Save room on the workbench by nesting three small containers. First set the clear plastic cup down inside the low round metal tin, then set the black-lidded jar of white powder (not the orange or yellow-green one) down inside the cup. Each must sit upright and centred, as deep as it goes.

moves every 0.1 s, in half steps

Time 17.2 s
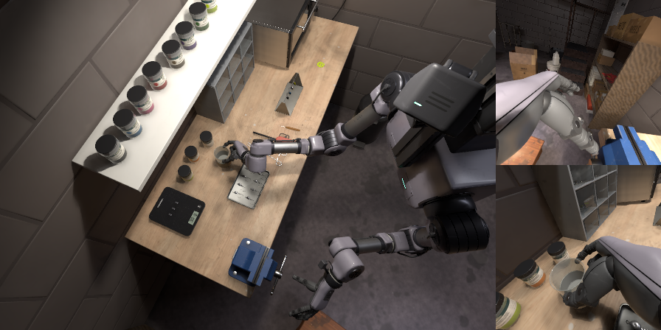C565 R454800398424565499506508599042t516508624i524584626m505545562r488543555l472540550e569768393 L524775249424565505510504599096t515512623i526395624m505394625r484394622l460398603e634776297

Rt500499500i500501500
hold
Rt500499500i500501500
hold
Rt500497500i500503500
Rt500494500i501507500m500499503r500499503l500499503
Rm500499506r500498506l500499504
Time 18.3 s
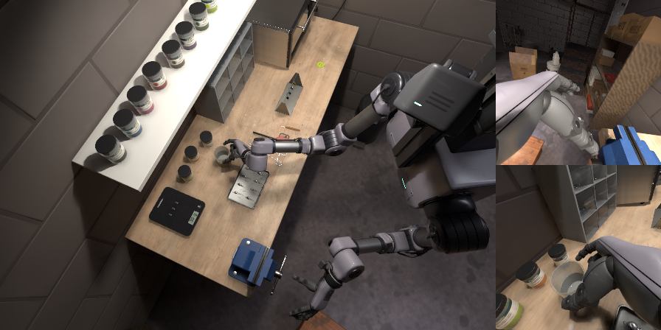C565 R455796398424566499506508599052t515500624i525593626m505544572r489540565l473538558e570769393 L524775249424565505510504599096t515512623i526395624m505394625r484394622l460398603e634776297

R512420511
R506414522500500502500r500500501
R477442546
R450480568502500502500
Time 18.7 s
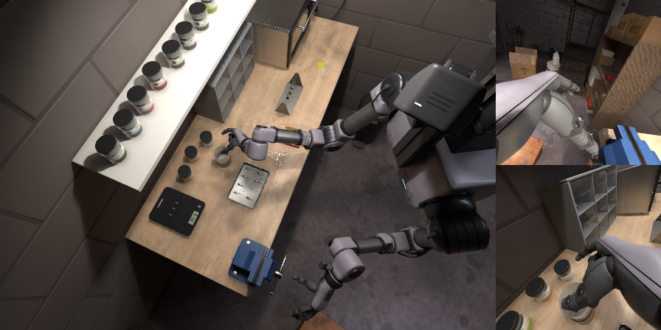C565 R453782406424565499506508599053t515500624i525593626m505544574r489540566l473538559e568768398 L524775249424565505510504599096t515512623i526395624m505394625r484394622l460398603e634776297

R438512577501500504500
R443534572
R451548562500500502500
R457550555
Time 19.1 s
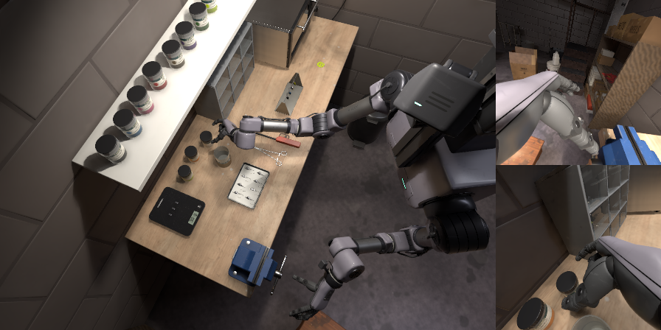C565 R441790421423563500506508599053t515500624i525593626m505544574r489540566l473538559e559762409 L524775249424565505510504599096t515512623i526395624m505394625r484394622l460398603e634776297

R475532532500500502500
R494512509
hold
hold
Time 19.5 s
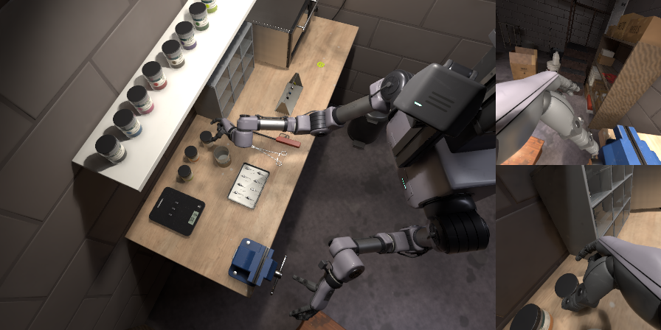C565 R439792423422563500506508599053t515500624i525593626m505544574r489540566l473538559e557760411 L524775249424565505510504599096t515512623i526395624m505394625r484394622l460398603e634776297

R490520498
R480540498
R478542498
R478536498
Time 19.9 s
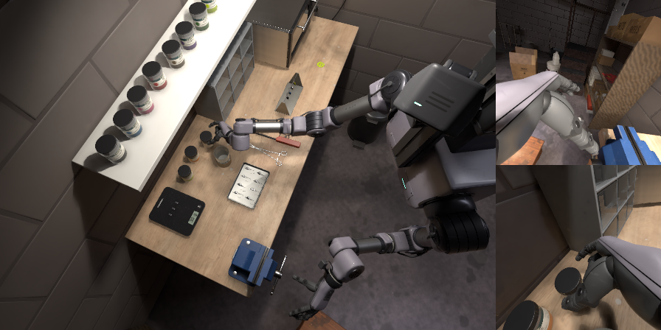C565 R435800423422563500506508599053t515500624i525593626m505544574r489540566l473538559e553757409 L524775249424565505510504599096t515512623i526395624m505394625r484394622l460398603e634776297

R480526498
R482516498
R488506500
hold
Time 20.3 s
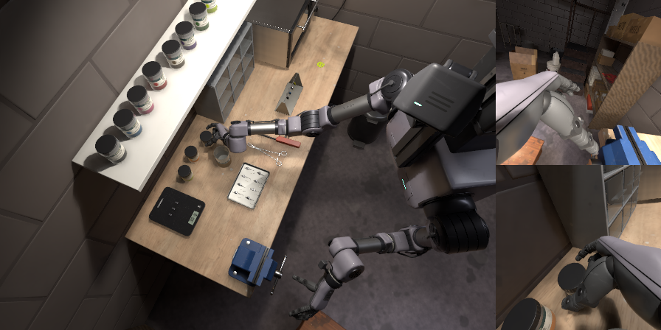C565 R432803423422563500506508599053t515500624i525593626m505544574r489540566l473538559e547753407 L524775249424565505510504599096t515512623i526395624m505394625r484394622l460398603e634776297

hold
hold
Rt500502500i500499500
Rt500505500i500496500
Rt500505500
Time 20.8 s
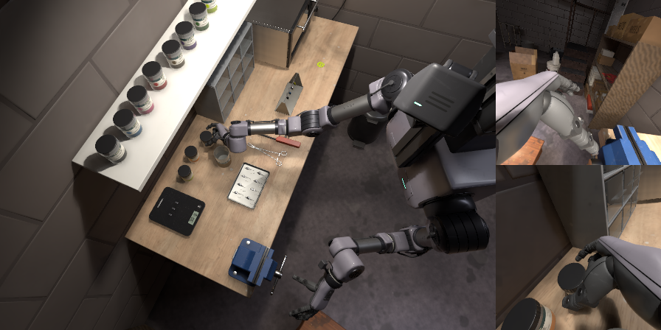C565 R432803423422563500506508599048t515503624i524590626m505544574r489540566l473538559e547753407 L524775249424565505510504599096t515512623i526395624m505394625r484394622l460398603e634776297

Rt500505500i500496500
Rt500505500i500496500
Rt500505500i500496500
Rt500504500i500496500
Rt500503500i500496500
Rt500503500i500495500
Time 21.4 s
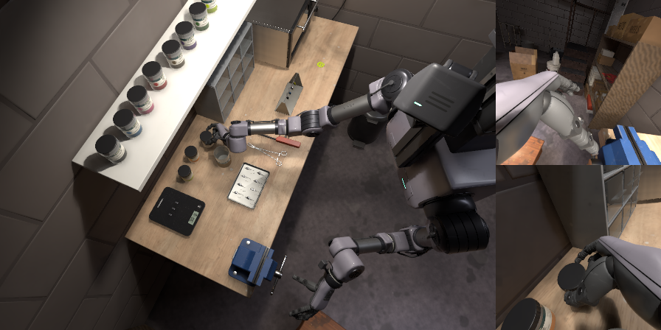C565 R432803423422563500506508599038t515511624i524583626m505544574r489540566l473538559e547753407 L524775249424565505510504599096t515512623i526395624m505394625r484394622l460398603e634776297

Ri500495500
Rt500498500i500501500
Rt500505500i499495500r500500499
Rt501512499i499488499m500500497r500500497l500500498
Rt501517498i499482497
R500496500m500500497r500500497l500500497
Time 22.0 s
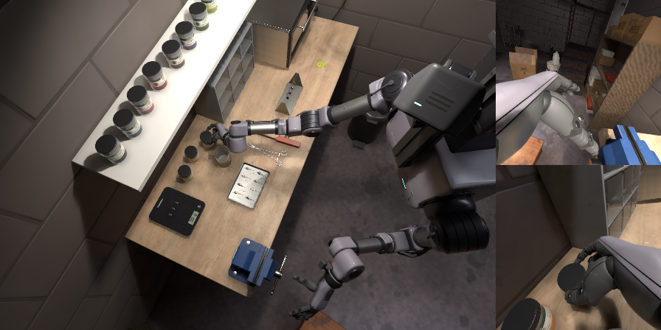C565 R432803423422563500506508599035t514512624i523580626m505544571r489540563l473538557e547753407 L524775249424565505510504599096t515512623i526395624m505394625r484394622l460398603e634776297

R502476500t501518498i498482497m500500497r500500497
R504454503t503519498m500500497l500500498
R505434503m500500497r500500497l500500498
R506418499m500500497r500501497l500500498
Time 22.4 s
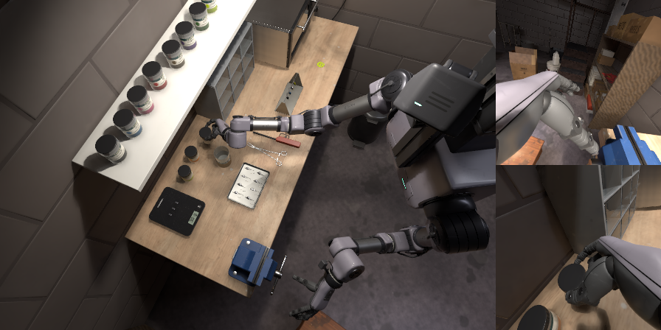C565 R433791423422563500506508599034t514512624i523580626m505544568r489540560l473538555e550755409 L524775249424565505510503599096t515512623i526395624m505394625r484394622l460398603e634776297

R510412492
R515414485m500500497r500501498l500501498
R525426466
R532446449m500501497r500501498l500501498
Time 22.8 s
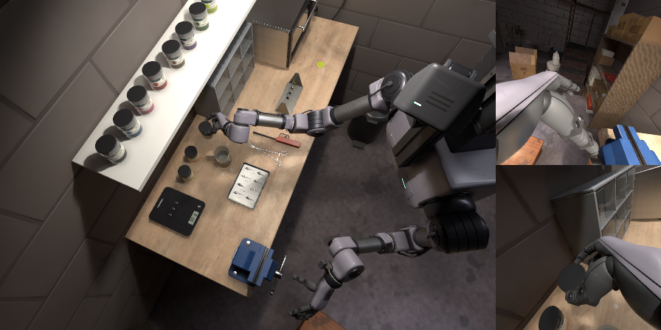C565 R437774418422563500506508599035t514512624i523580626m505544564r488541557l473539553e553757409 L524775250424565505510503599096t515512623i526395624m505394625r484394622l460398603e634776297

R534470443
R528486451
R516496471r500501499l500501499
R504498489
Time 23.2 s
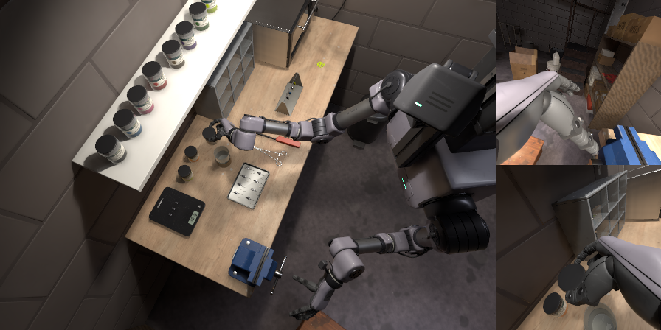C565 R442771410422563500506508599035t514512624i523580626m505545563r488543556l472540551e556761403 L524775249424565505510504599096t515512623i526395624m505394625r484394622l460398603e634776297

hold
hold
R503500496
R508500491
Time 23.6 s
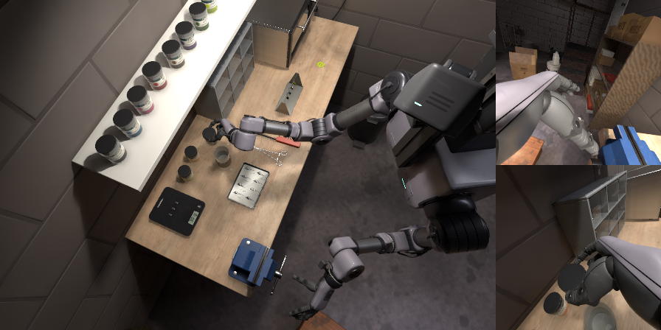C565 R443771409422563500506508599035t514512624i523580626m505545563r488543555l472540551e556761402 L524775249424565505510504599096t515512623i526395624m505394625r484394622l460398603e634776297

R520500480
R531500469500500502500
R536502462
R536506462502500502500t504519497
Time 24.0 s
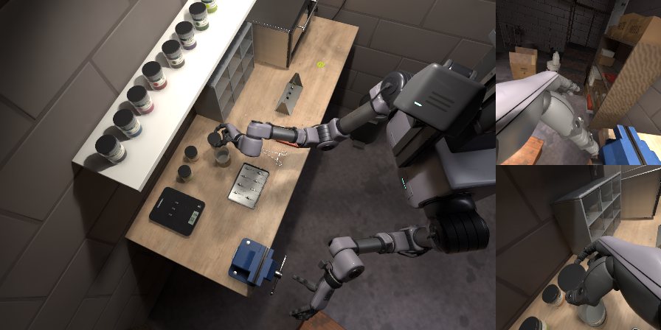C565 R449771402422562500506508599035t514512624i523580626m505545563r488543555l472540551e562764397 L524775249424565505510504599096t515512623i526395624m505394625r484394622l460398603e634776297

R526510471
R516518481500500502500
R508528491
R502534498
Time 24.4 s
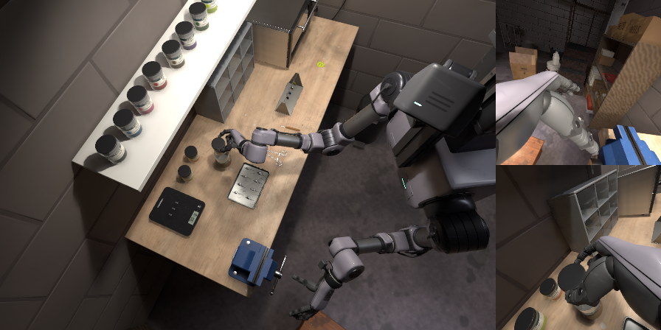C565 R452776398421561500506508599035t515512624i523580626m505545563r488543555l472540551e567767393 L524775249424565505510504599096t515512623i526395624m505394625r484394622l460398603e634776297

R500542500
R500546500
R500550500
R500548498
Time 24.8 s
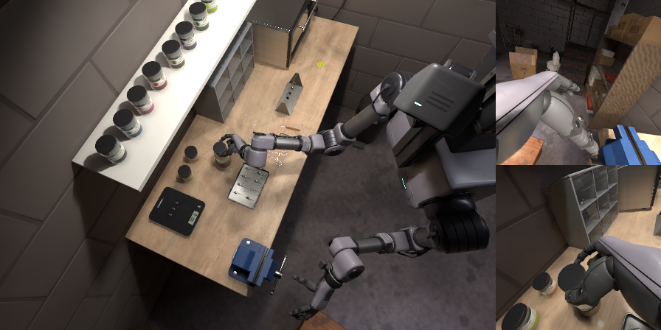C565 R452786398421561500506508599035t515512624i523580626m505545563r488543555l472540551e568768393 L524775249424565505510504599096t515512623i526395624m505394625r484394622l460398603e634776297

R500544498
R500538500
R500530500
R502520500
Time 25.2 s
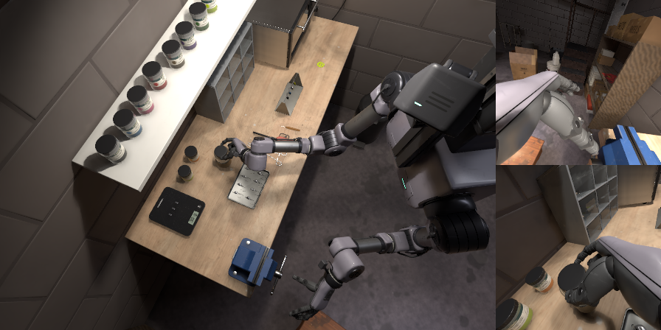C565 R452794398421561500506508599035t515512624i523580626m505545563r488543555l472540551e569768393 L524775249424565505510504599096t515512623i526395624m505394625r484394622l460398603e634776297

R500512500
R500506500
hold
hold
Rt503514499i499487498
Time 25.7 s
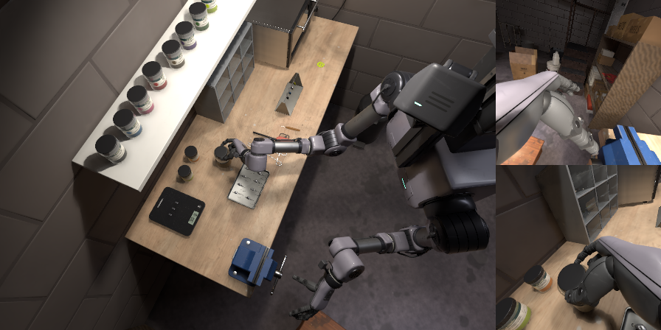C565 R452795398421561500506508599035t515512624i523580626m505545563r488543555l472540551e569768393 L524775249424565505510504599096t515512623i526395624m505394625r484394622l460398603e634776297

Rt501505500i500495500
Rt500499500i500501500
hold
Rt500499500
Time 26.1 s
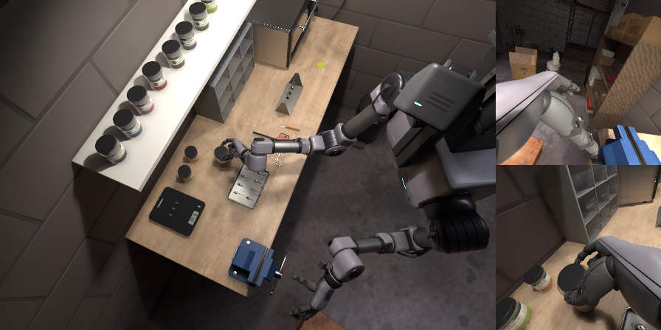C565 R452795398421561500506508599038t515510624i524582626m505545563r488543555l472540551e569768393 L524775249424565505510504599096t515512623i526395624m505394625r484394622l460398603e634776297

Ri500501500
Rt500497500i500503500
Rt500494500i501507500m500499503r500499503l500499502
Rm500499506r500498506l500499504
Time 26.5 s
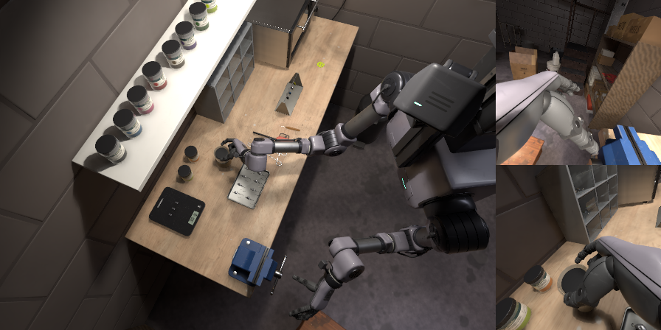C565 R452795398421561500506508599044t515506624i524587626m505544564r488542557l472539552e569768393 L524775249424565505510504599096t515512623i526395624m505394625r484394622l460398603e634776297

R500502500i500503500r500498508l500499504
R500496500t500499500m500500506r500498506l500499505
R504472501m500500506r500499504l500499504
R513446505r500500503l500499504
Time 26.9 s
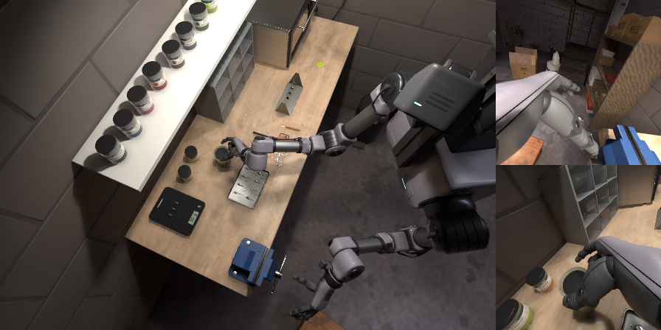C565 R453791398421561500506508599047t515504624i524588626m505544572r489540564l473538558e570768393 L524775249424565505510504599096t515512623i526395624m505394625r484394622l460398603e634776297

R534436513r500500502
R555436523m500500501
R573448531
R581458532
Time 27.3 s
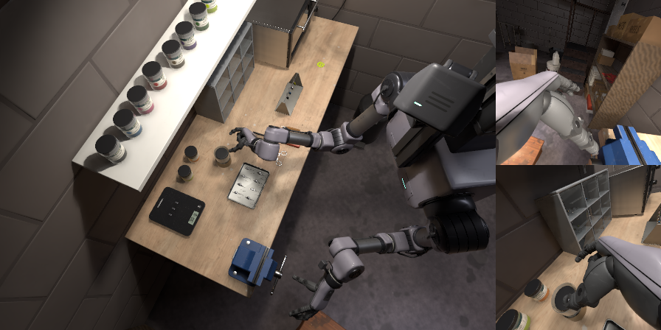C565 R466778403421561500506508599047t515504624i524588626m505544574r489540566l473538560e578772397 L524775249424565505510503599096t515512623i526395624m505394625r484394622l460398603e634776297

R576470529
R560476526
R534486515
R511496506
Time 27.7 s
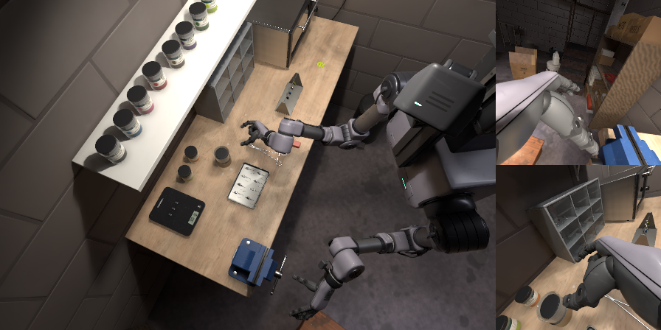C565 R477774408421561500506508599047t515504624i524588626m505544574r489540566l473538560e587775403 L524775250424565505510503599096t515512623i526395624m505394625r484394622l460398603e634776297

hold
hold
hold
hold
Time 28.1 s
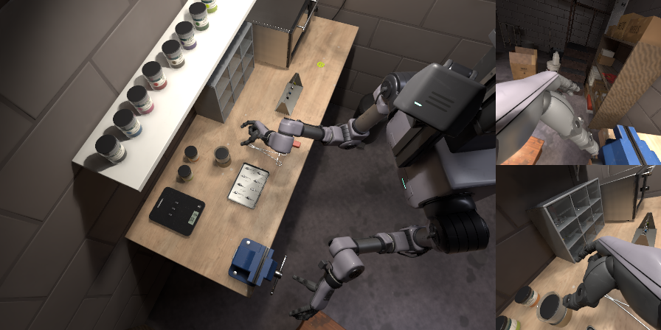C565 R477774408421561500506508599047t515504624i524588626m505544574r489540566l473538560e588775404 L524775249424565505510504599096t515512623i526395624m505394625r484394622l460398603e634776297

hold
hold
hold
hold
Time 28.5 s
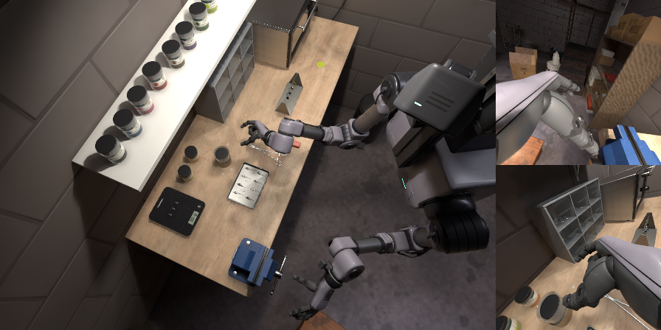C565 R477774408421561500506508599047t515504624i524588626m505544574r489540566l473538560e588775404 L524775249424565505510504599096t515512623i526395624m505394625r484394622l460398603e634776297

done
